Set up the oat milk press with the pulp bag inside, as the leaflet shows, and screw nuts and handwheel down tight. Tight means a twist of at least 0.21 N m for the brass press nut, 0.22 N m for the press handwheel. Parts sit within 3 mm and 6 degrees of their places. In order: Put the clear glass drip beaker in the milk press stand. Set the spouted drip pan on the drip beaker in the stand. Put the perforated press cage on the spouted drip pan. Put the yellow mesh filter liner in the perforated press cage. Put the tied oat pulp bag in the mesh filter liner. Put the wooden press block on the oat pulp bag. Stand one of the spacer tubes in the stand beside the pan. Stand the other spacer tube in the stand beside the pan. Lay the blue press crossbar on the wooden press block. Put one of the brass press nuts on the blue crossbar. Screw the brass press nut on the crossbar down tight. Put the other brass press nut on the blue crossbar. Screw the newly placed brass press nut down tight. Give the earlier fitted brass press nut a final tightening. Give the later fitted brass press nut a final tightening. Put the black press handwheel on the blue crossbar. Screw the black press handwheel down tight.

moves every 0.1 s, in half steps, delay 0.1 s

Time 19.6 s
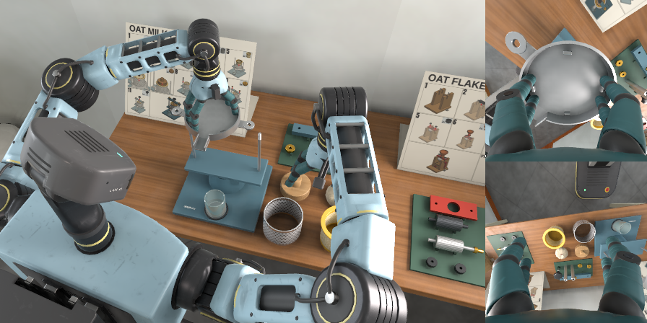C553 R540680372500600500407500538112t519434631i519566631m481566631r481434631e537636296 L483697434500600500587500549094t518557632i519447635m481447634r481557634e410661421

hold
hold
hold
hold
hold
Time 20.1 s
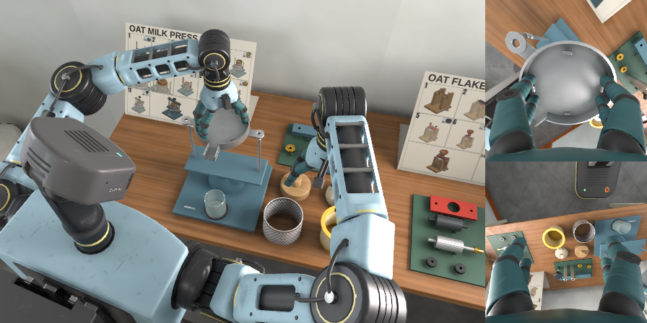C553 R540680372500600500407500538112t519434631i519566631m481566631r481434631e537636296 L485699431501600500587499549094t518557632i519447635m481447634r481557634e411661421

hold
hold
L495496499
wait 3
L497498499
L497498502498500501500
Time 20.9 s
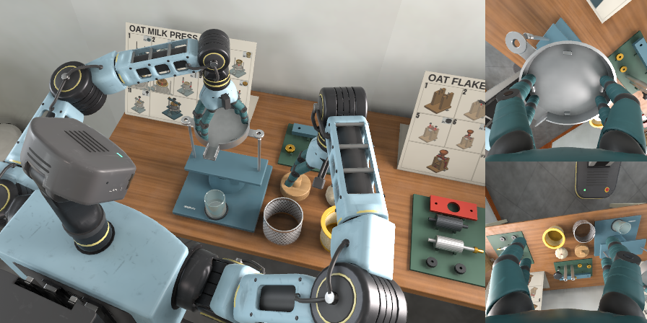C553 R540680372500600500407500538112t519434631i519566631m481566631r481434631e537636296 L485699431501600500587499549094t518557632i519447635m481447634r481557634e411661421

L497500507494500501500
L499500510492500502500
L498500513489498502500
L500500512490498503500
L500500512490498503500
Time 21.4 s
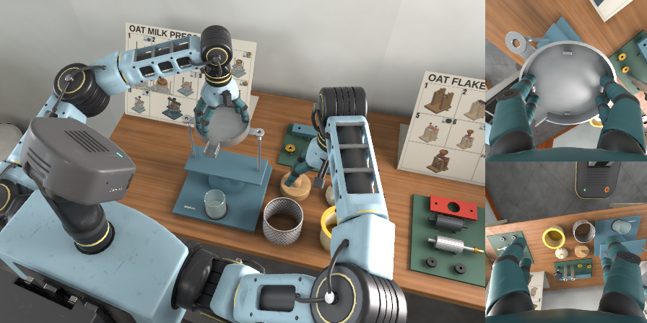C553 R540680372500600500407500538112t519434631i519566631m481566631r481434631e537636296 L486700433499600494587504550094t518557632i519447635m481447634r481557634e413662420

L499504510492500502500
L497506507
L497510502
L496510500
L497512499
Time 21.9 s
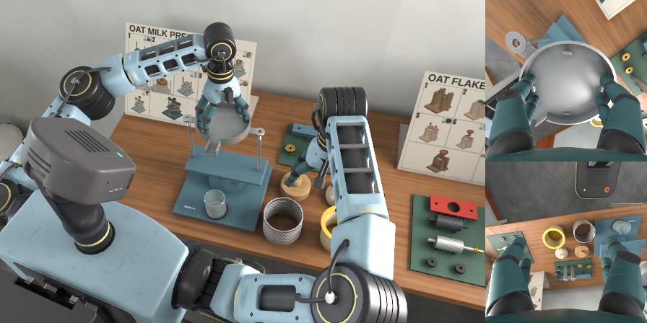C553 R540680372500600500407500538112t519434631i519566631m481566631r481434631e537636296 L486701435498600491587507550094t518557632i519447635m481447634r481557634e415664420

L497512499
L497512499
L497512499
L497510499
L497512499
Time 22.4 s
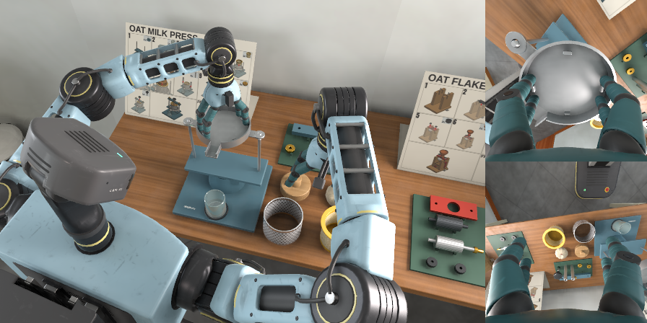C553 R540680372500600500407500538112t519434631i519566631m481566631r481434631e537636296 L486704435498600491587507549094t518557632i519447635m481447634r481557634e415665421

L496512500
L496512500
L496512500
L497512499
L497512499
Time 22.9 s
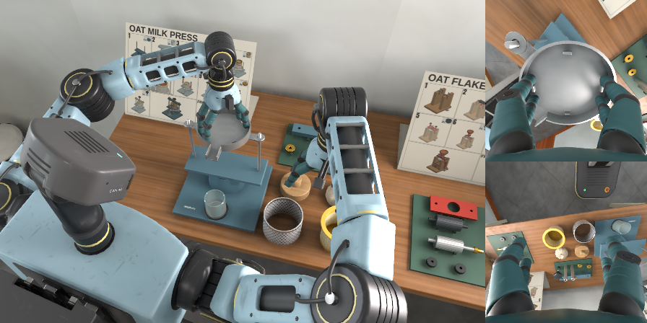C553 R540680372500600500407500538112t519434631i519566631m481566631r481434631e537636296 L486707435498600491587506549094t518557632i519447635m481447634r481557634e414666421

L496510498
hold
L495502499
hold
hold
hold
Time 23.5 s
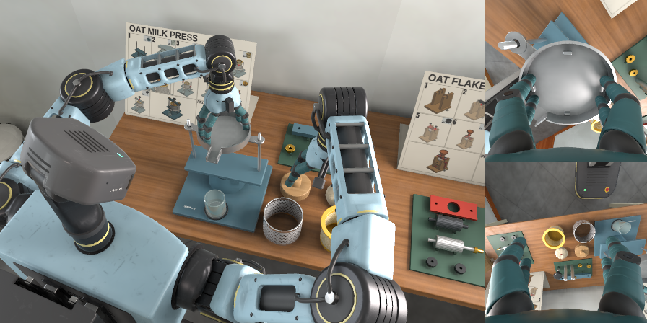C553 R540680372500600500407500538112t519434631i519566631m481566631r481434631e537636296 L486709435498600491587506549094t518557632i519447635m481447634r481557634e414667422

L496510498506500499500
L495524496511500498500
L496546493514498496500
L496560493512498497500
L495574496
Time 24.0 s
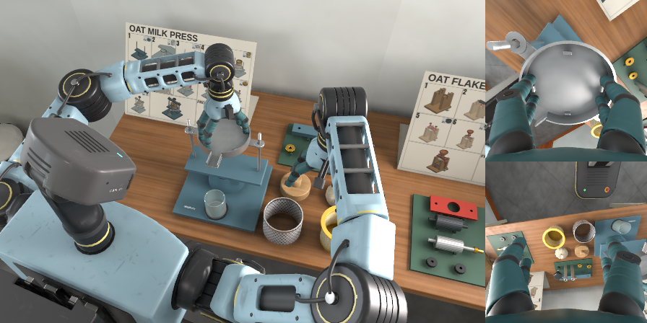C553 R540680372500600500407500538112t519434631i519566631m481566631r481434631e537636296 L486715435499600498587502550094t518557632i519447635m481447634r481557634e411669423

L496584498
L496588498502500499500
L496588498
L496582498
L497572499
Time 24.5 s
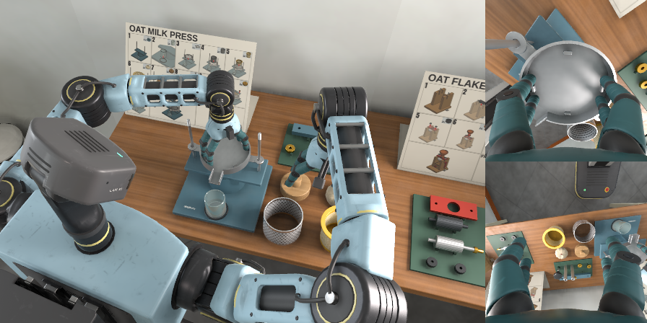C553 R540680372500600500407500538112t519434631i519566631m481566631r481434631e537636296 L486733435499600499587501550094t518558632i519447635m481447634r481557634e410677425

L497554499
L496536498
hold
L496506498
hold
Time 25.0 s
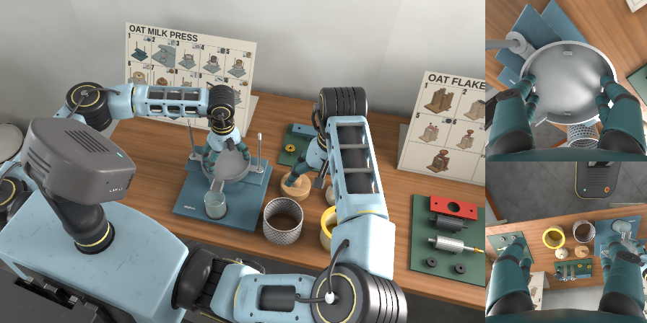C553 R540680372500600500407500538112t519434631i519566631m481566631r481434631e537636296 L486741435500600500587501550094t518558632i519447635m481447634r481557634e410680426

hold
Lt500492499i500501497m500502497r500495498
hold
L497500499t500497499i500502497m500502497r500494498
L497496499t500496500i500500499m500500499r500498499
L497482499i500501499m500501499r500497499
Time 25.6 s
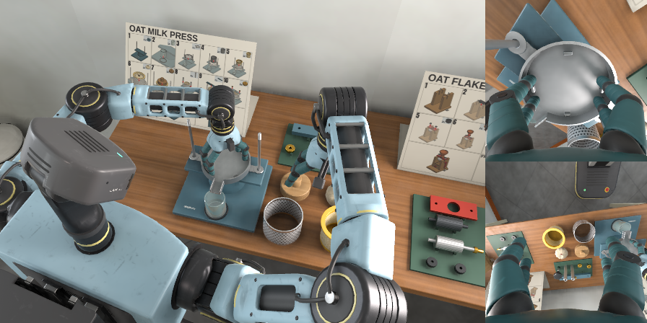C553 R540680372500600500407500538112t519434631i519566631m481566631r481434631e537636296 L486741435500600499587501550087t518552631i519449632m481449631r481552631e410681426

L496462498t500488501i500514501m500515501r500486501
L489428493t500499500i500501500m500501500r500498500
L474400488
L447382490
L420378500i500497499
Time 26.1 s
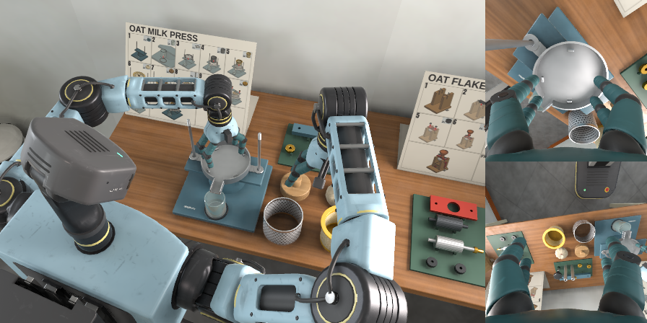C553 R540680372500600500407500538112t519434631i519566631m481566631r481434631e537636296 L483727433500600500587500550082t518549631i519451632m481452632r481549632e406674426

L393392525
L375412553
L363434574
L355450581
L345460573
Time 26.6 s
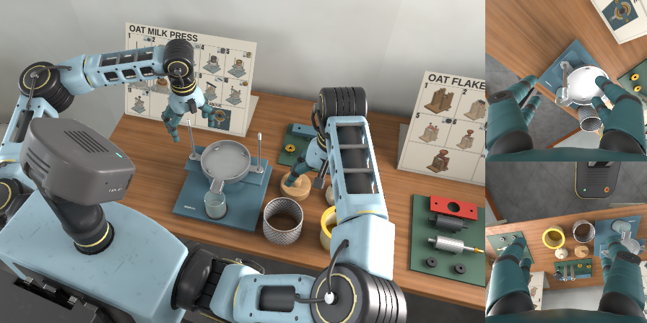C553 R540680372500600500407500538112t519434631i519566631m481566631r481434631e537636296 L459710443501600500587499550083t518550631i519450631m481450631r481550631e384668429

L337468555e370500486
L329474531501500502500e360504473
L325478508e356508459
L324482492e357514446
L325486485
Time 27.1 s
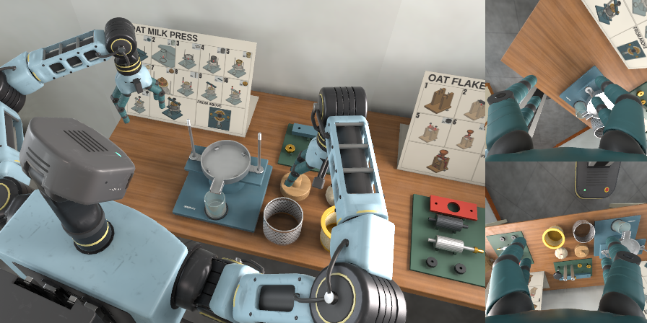C553 R540680372500600500407500538112t519434631i519566631m481566631r481434631e537636296 L425704450501600501586499550083t518550631i519450631m481450631r481550631e355669423

L332486485
L343488488
L374488493
L410492494
L449496496
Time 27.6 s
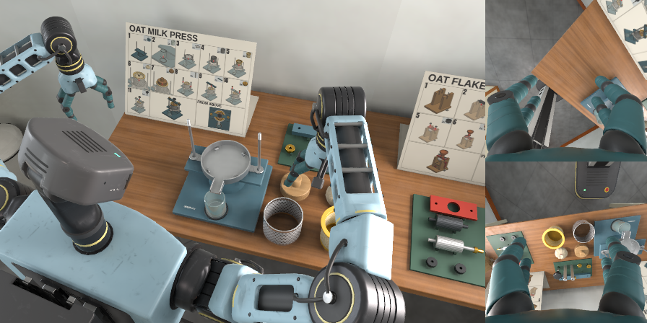C553 R539680372500600500407500538112t519434631i519566631m481566631r481434631e537636296 L396702448501600501586499550083t518550631i519450631m481450631r481550631e335674410

hold
hold
hold
hold
hold
hold
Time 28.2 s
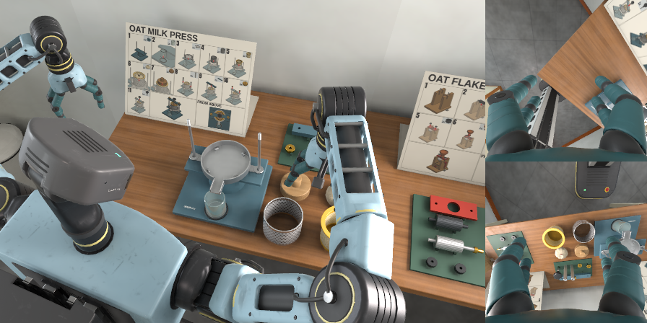C553 R540680372500600500407500538112t519434631i519566631m481566631r481434631e537636296 L393702448500600500586500550083t518550631i519450631m481450631r481550631e333675409

L501498497
L502498496
hold
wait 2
R501500497
R506502494501498502500
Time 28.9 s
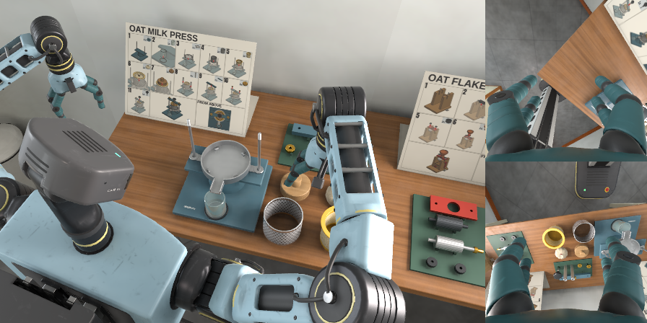C553 R540680372500600500407500538112t519434631i519566631m481566631r481434631e537636296 L393701448500600500586500550083t518550631i519450631m481450631r481550631e334674409

R520510488504492502500
R540522478506482506500e522536475
R560542468510468508500e534558463
R572568461512452512500e544582457
R570596465514434512500e555608459
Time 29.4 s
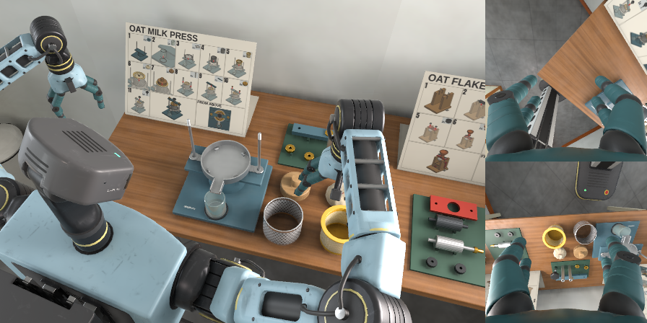C553 R548686368495600504403494523112t519434631i519566631m481566631r481434631e542645291 L393702448500600500586500550083t518550631i519450631m481450631r481550631e334675409

R556624480516414514500e563630473
R530646503517394513500e567646499
R496658533519374507500e567652529
R459658563520358502500e564648562
R425644585520344495500e554636596
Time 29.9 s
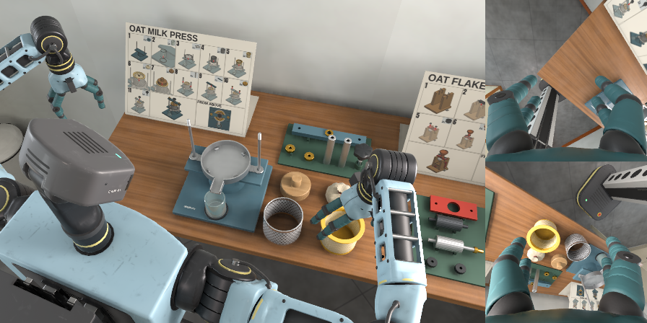C553 R554715370480598507415487450112t519434631i519566631m481566631r481434631e555673291 L393701448500600500586500550083t518550631i519450631m481450631r481550631e334674409

R402624600519336489500e543612621 Le502500499
R390600600520336483500e530584634
R390574593519344477500e517552635
R401554579516360472500e506528625
R416536563511380472500e499508610
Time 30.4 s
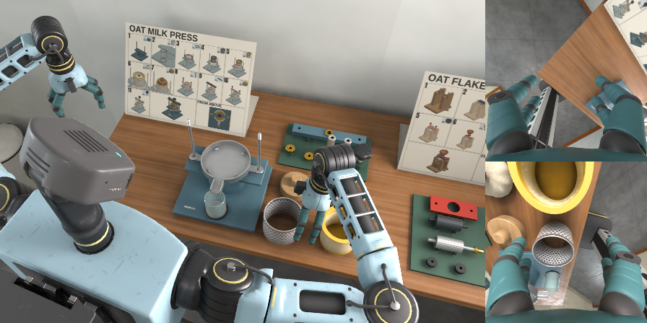C553 R534736389488599499508500400112t519434631i519566631m481566631r481434631e561690316 L393702448500600500586500550083t518550631i519450631m481450631r481550631e334675409

R437524546509406476500e495498588
R458514528506436482500e494494560
hold
R492502502502486496500
hold
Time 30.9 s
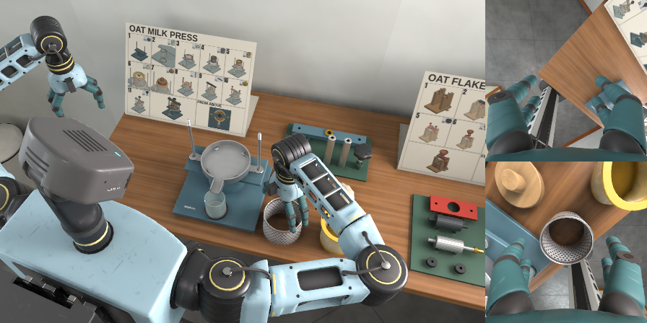C553 R525739396500600500551500414112t519434631i519566631m481566631r481434631e560690328 L393702448500600500586500550083t518550631i519450631m481450631r481550631e333675409

hold
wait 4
R500498496
hold
hold
hold
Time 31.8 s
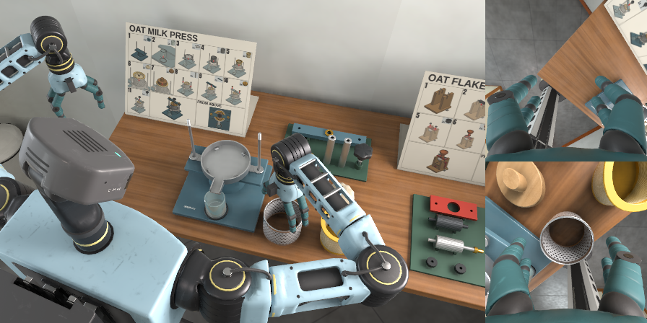C553 R525739395500600500551500414112t519434631i519566631m481566631r481434631e561690328 L393702448500600500586500550083t518550631i519450631m481450631r481550631e333675409

R498512497
R500528496
R500548496
R500556496
R500556496
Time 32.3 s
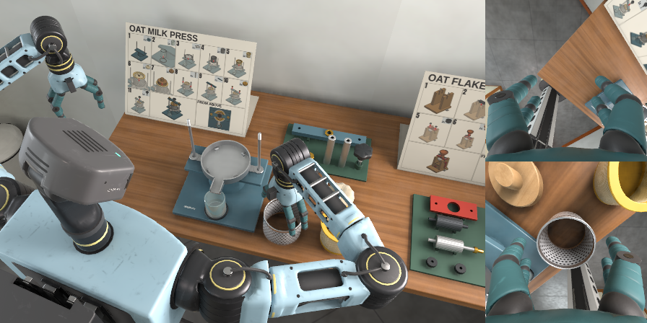C553 R525745395500600500551500414112t519434631i519566631m481566631r481434631e560692327 L393702448500600500586500550083t518550631i519450631m481450631r481550631e333675409

R498546497
R499530498
hold
hold
hold
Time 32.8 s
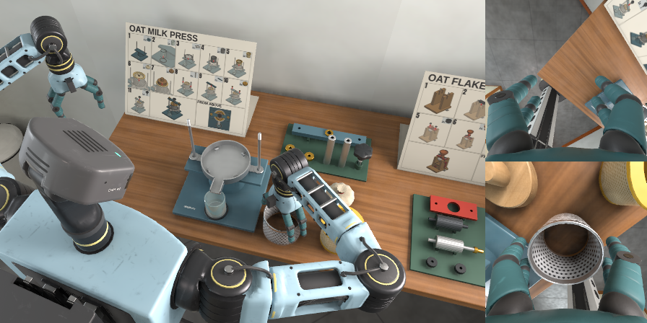C553 R525752395500600500551500414112t519434631i519566631m481566631r481434631e560694327 L393702448500600500586500550083t518550631i519450631m481450631r481550631e333675409

hold
Rt500512500i500488500m500488500r500512500
hold
Rt500511500i500489500m500489500r500511500
Rt500499500i500499500m500499500r500501500
Rt500502501i500495502m500495502r500505502
Rt500507502i500488503m500488503r500512503
Rt500511502i500483503m500483503r500516503
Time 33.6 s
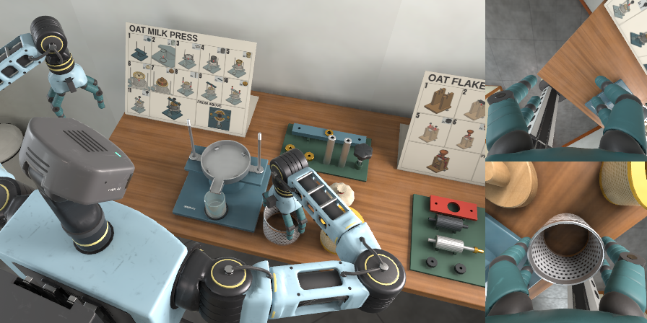C553 R525751395500600500551500414095t519445632i519556632m481555632r481444632e560694327 L393701448500600500586500550083t518550631i519450631m481450631r481550631e333675409

hold
R499492498i500485502m500485502r500515502
R499480498
R493454500
R480422503
R461396510
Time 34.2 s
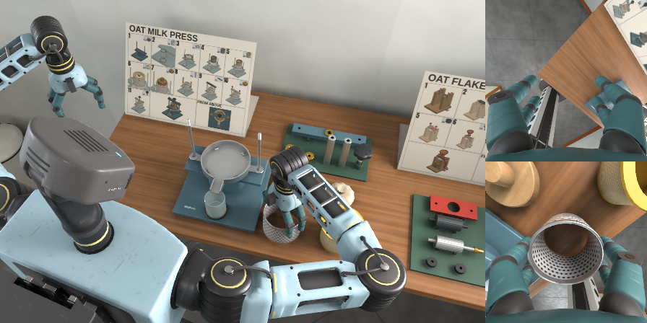C553 R524746395500600500551500414094t519445632i519555632m481555632r481445632e560692327 L393702448500600500586500550083t518550631i519450631m481450631r481550631e333675409

R441382519
R422380533
R409388546e467462611
R399406561e456446620 Le500498500
R394426576e439444626
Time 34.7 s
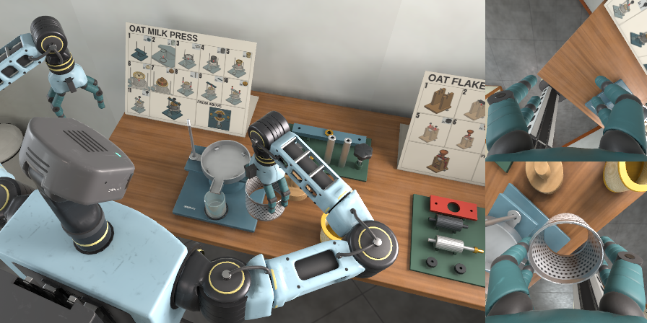C553 R509723403500600500551500414094t519445632i519555632m481555632r481445632e556686345 L393702448500600500586500550083t518550631i519450631m481450631r481550631e333674409

R395450592e427442622
R401472607e417452614
R416494617
R435510617
R455518603
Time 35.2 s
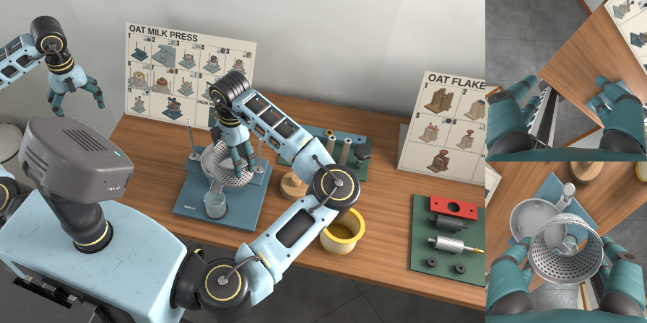C553 R490717424500600498551499414094t519445632i519555632m481555632r481445632e539677368 L393702448500600500586500550083t518550631i519450631m481450631r481550631e333674409

R473520575
R486516546
hold
hold
hold
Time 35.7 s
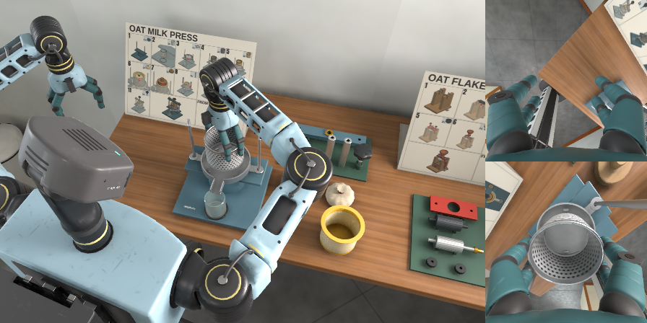C553 R486721435500600499551500414094t519445632i519555632m481555632r481445632e531677374 L393702448500600500586500550083t518550631i519450631m481450631r481550631e333674409

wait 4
R502498496
hold
hold
R502500496
R502502496
R502506496
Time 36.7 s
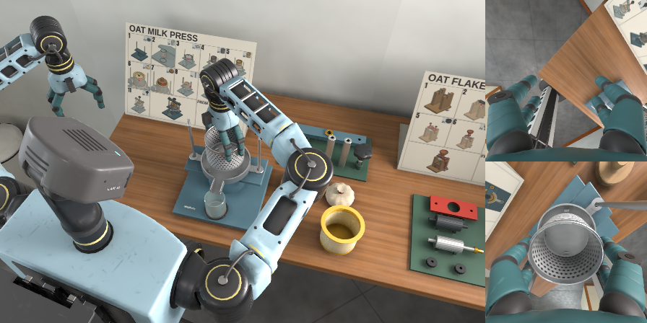C553 R486721435500600500551500414094t519445632i519555632m481555632r481445632e532678374 L393702448500600500586500550083t518550631i519450631m481450631r481550631e333674409

R501508495
R501510495
R501512495
R501512497
R501512497
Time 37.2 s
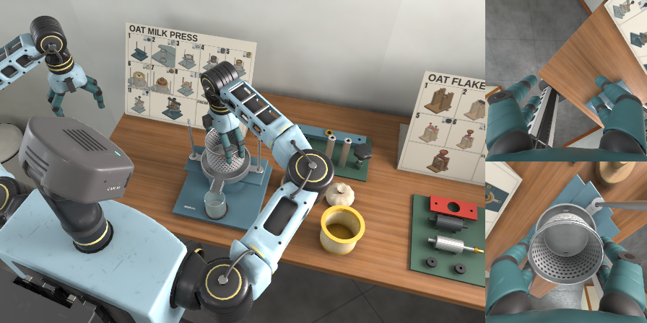C553 R487723435500600500551500414094t519445632i519555632m481555632r481445632e532679374 L393702448500600500586500550083t518550631i519450631m481450631r481550631e333674409

R501512497
R501512497
R502510496
R502510496
R502510496
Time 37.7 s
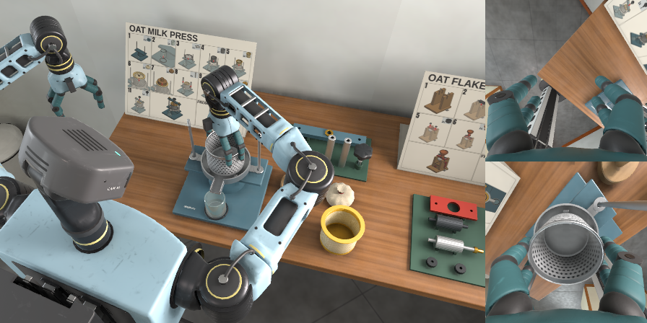C553 R487726435500600500551500414094t519445632i519555632m481555632r481445632e533680374 L393702448500600500586500550083t518550631i519450631m481450631r481550631e333674409

R501510497
R501508497
hold
hold
R501502497500502500500t500507501i500489502m500489502r500511502
